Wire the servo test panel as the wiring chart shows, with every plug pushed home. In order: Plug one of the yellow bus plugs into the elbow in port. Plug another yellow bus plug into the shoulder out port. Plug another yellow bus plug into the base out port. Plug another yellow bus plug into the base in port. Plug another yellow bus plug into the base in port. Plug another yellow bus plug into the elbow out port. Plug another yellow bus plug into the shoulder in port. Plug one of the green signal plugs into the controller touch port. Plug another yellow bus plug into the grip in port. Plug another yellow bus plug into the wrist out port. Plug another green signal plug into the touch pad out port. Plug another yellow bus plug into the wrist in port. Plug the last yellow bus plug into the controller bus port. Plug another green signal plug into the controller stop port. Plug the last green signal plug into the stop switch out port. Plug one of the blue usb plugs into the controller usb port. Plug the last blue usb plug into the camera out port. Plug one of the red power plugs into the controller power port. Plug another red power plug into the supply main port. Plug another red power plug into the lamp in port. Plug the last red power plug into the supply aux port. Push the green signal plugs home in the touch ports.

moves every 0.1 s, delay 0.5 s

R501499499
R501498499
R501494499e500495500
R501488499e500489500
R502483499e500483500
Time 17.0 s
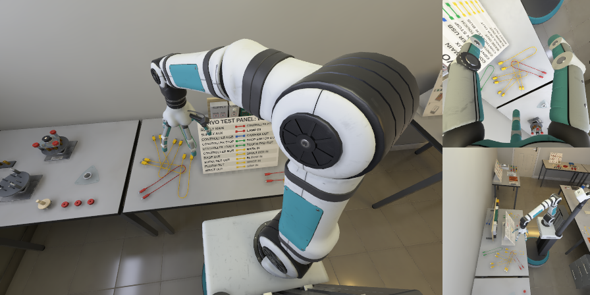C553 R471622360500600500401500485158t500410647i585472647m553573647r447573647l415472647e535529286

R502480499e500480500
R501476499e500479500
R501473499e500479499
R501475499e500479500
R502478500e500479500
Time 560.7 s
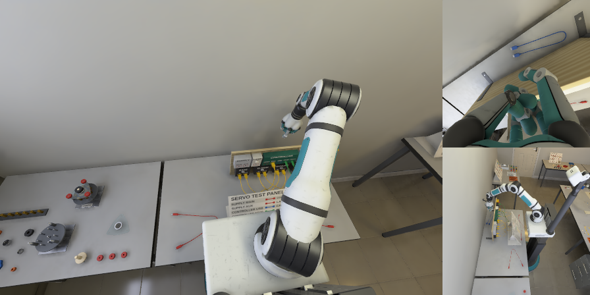C553 R599692425492599510513511401028t500532585i519494646m493490625r488517646l518506601e574569341

R500498499
hold
hold
hold
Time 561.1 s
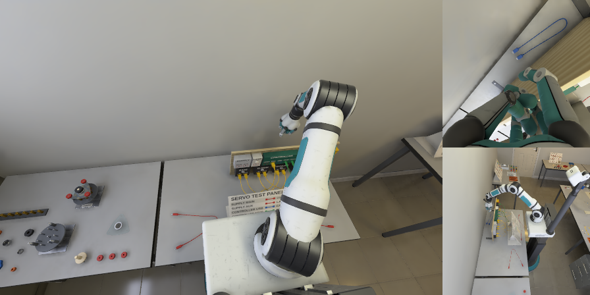C553 R597694427493599512490511401028t500533585i519494646m493490625r488517646l519506601e573571342

Ri508497501r495506501
hold
Ri507497500r496505500
hold
hold
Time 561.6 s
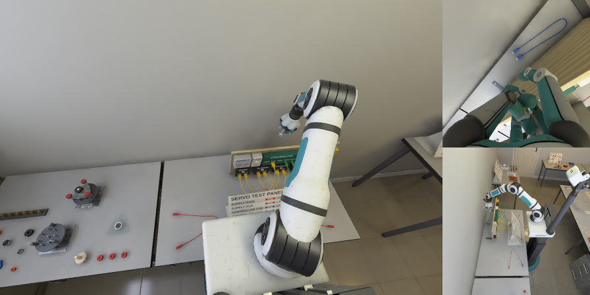C553 R597694427493599512490511401028t500532585i519494646m493490625r488517646l518506601e573571342

hold
hold
hold
hold
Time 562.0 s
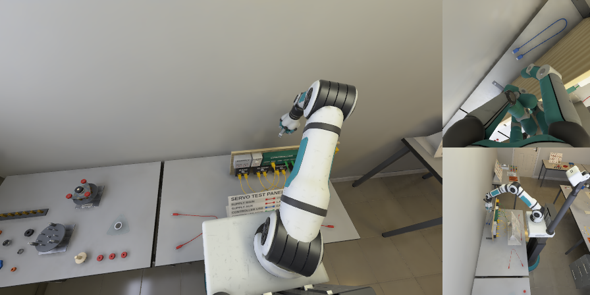C553 R597694427493599512490511401033t500533585i526491647m493490625r484522647l519506601e573571342

hold
R498504499
R496510499500499501500
R494517499500498501500
R492523499500498501500
R491529499499497502500
R492531499
R493531499500499501500
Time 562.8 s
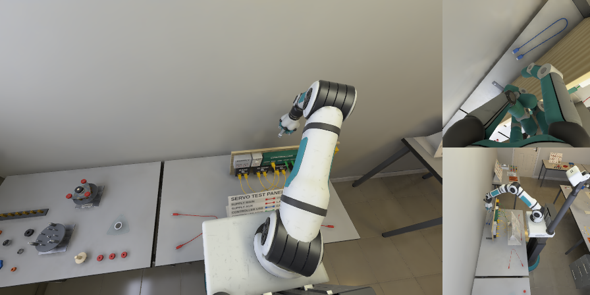C553 R597695427493599512490511401033t500533585i527491647m493490625r484523646l518506601e573571343

R494531499500499501500
R496532499
R497532499
R497531498
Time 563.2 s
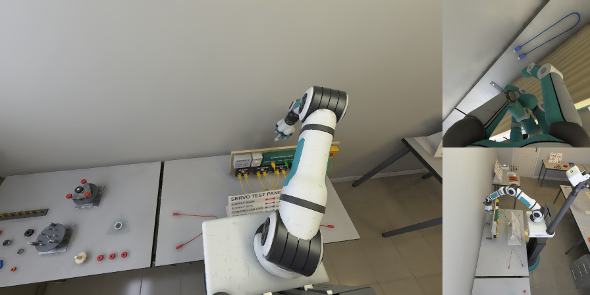C553 R593706427490599510494510401033t500533586i527491647m493490624r484523646l518506601e574578346

R497531498
R498532499
R498533499
R498532499
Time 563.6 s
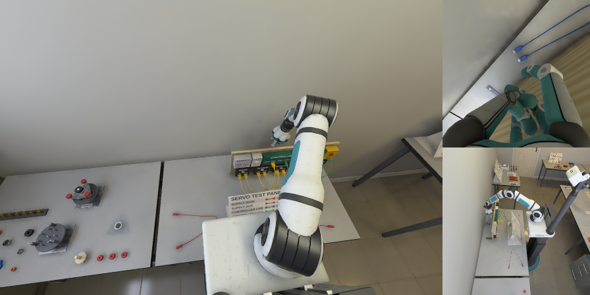C553 R591721427489599509495509401033t500533585i527491647m493490625r484523646l518506601e574588350

R499531498
R499527498
R500521498
R500513499
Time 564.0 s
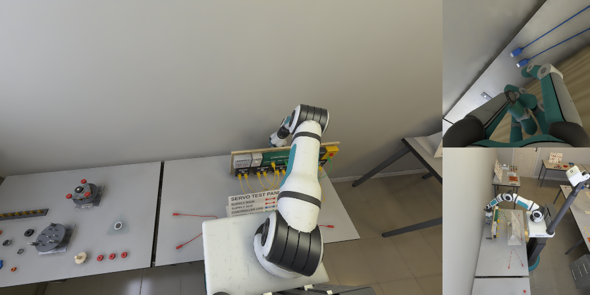C553 R590736427489599509495509401033t500533586i527491647m493490625r484523646l518506601e575599353

R500507499
hold
R500500499
hold
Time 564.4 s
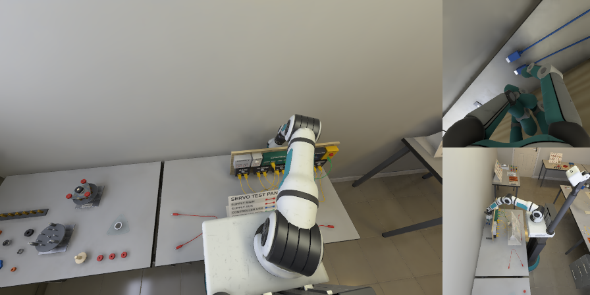C553 R590749427489599509495509401033t500532585i527491647m493490625r484523646l518506601e575611354

hold
hold
R500500499501498500500
R500503499501496500500
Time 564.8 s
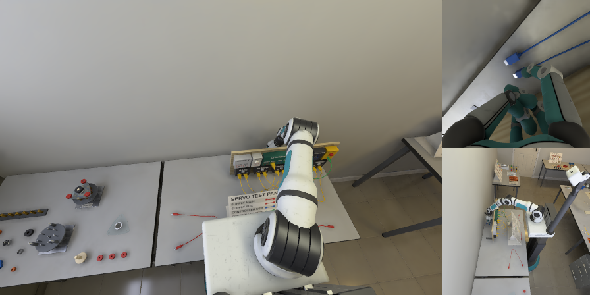C553 R590752427489599510495509401033t500533586i527491647m493490625r484523646l518506601e575615354

R500506499501495501500
R501508499502494501500
R501510499502495501500
R501510499501496501500
R500511498
R500510499
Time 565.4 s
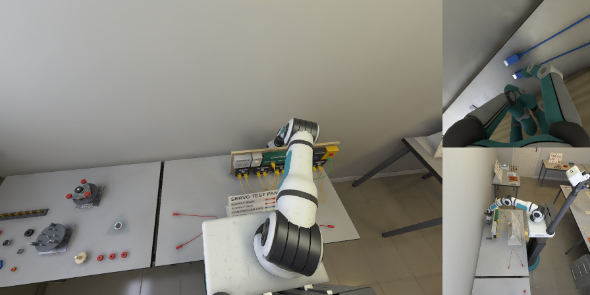C553 R590753427489599510498510401033t500533585i527491647m493490625r484523646l518506601e575616354

R500509499
R500506499
R500504499
R500502499
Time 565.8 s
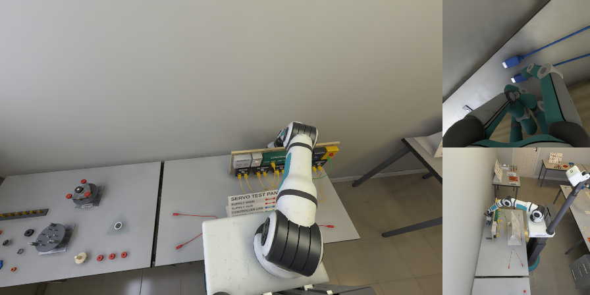C553 R590757427486598511505512401033t500533586i527491647m493490625r484523646l519506601e576621354

hold
hold
hold
hold
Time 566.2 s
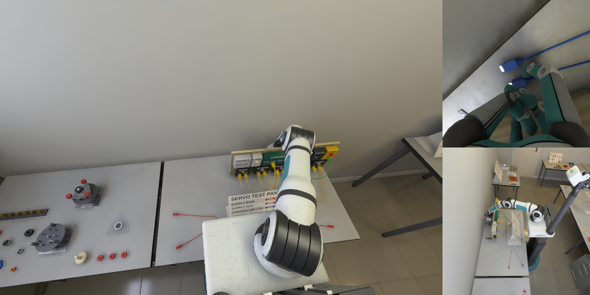C553 R590762427486598511506512401033t500532585i527491647m493490625r484523646l518506601e576625353

hold
R499499499500500498500
R499500499500501497500
R499500499500501497500
R499499499500501497500
R499499499i500501501
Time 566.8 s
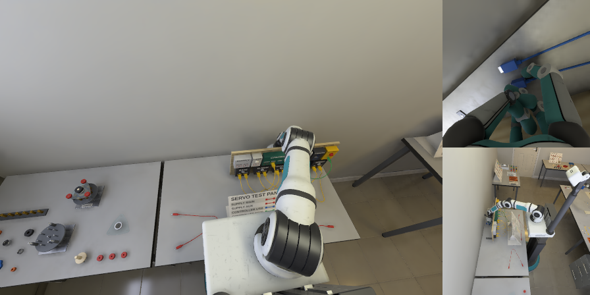C553 R590762427486598511506512401033t500533586i527491646m493490624r484523646l518506601e576626353

hold
hold
hold
Ri501501499
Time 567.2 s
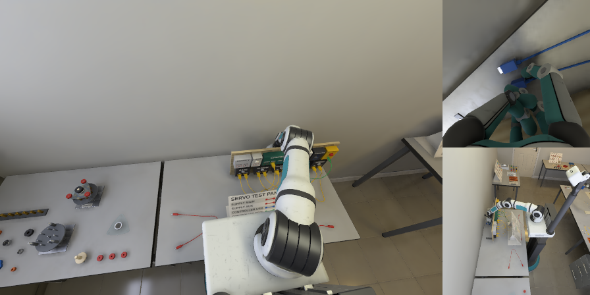C553 R590763427490599511505512401033t500533585i527491646m493490625r484523646l518506601e575626354

hold
Ri502500499
Ri501499500
Rr499501501
Ri499500501
hold
R500500499i499500500
hold
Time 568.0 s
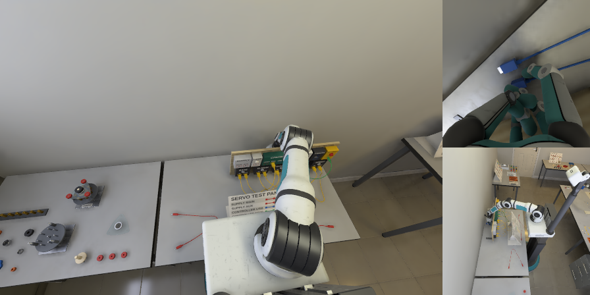C553 R590763427491599511505512401033t500533585i528492646m493490625r484523646l518506601e574625354

R500500499r500501500
Rr500502500
hold
Ri490503501r500501500
Ri487504498r505494501
Ri487504498r506492501
Ri490503500
Ri484506492
Ri482507488
Ri481507487
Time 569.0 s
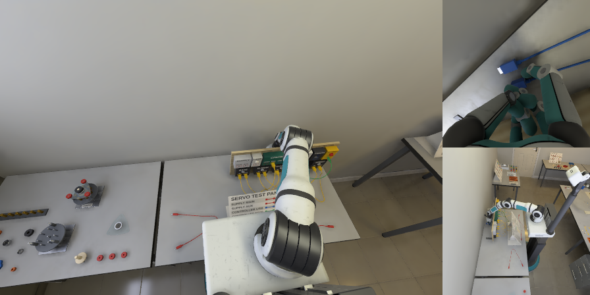C553 R590763427491599511505512401034t500533585i525492647m493490625r483523646l518506601e574625354

Ri482508485
Ri484510485
Ri486511486
Ri490511490r505495498
